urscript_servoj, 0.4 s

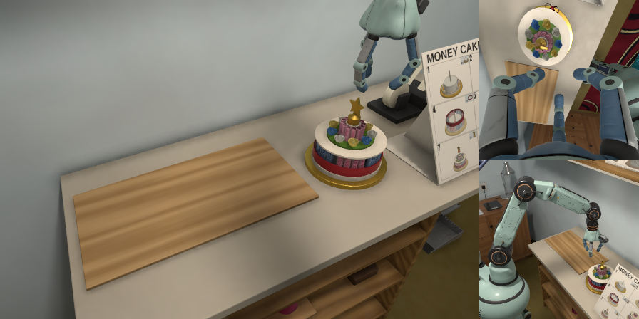R joints 44 16 98 7 59 167, 350 -329 261, 2 -1 -100, -83 56 -2, 52, tips 0 -34 146, 30 17 147, -29 17 147. Torso joints 274. Base. Camera 70 250 552, 59 -50 -63, -66 -75 -3
servoj([0.7639, 0.2872, 1.7028, 0.1192, 1.0377, 2.9126])
rq_move(161)
set_thumb([0.000, -0.034, 0.146])
set_index([0.030, 0.017, 0.147])
set_middle([-0.029, 0.017, 0.147])
set_torso([0.274])
set_base([0.000, 0.000, 0.0000])

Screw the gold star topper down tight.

servoj([0.7625, 0.2437, 1.7479, 0.1136, 1.0441, 2.9167])
rq_move(162)
set_thumb([0.000, -0.035, 0.147])
set_index([0.029, 0.017, 0.147])
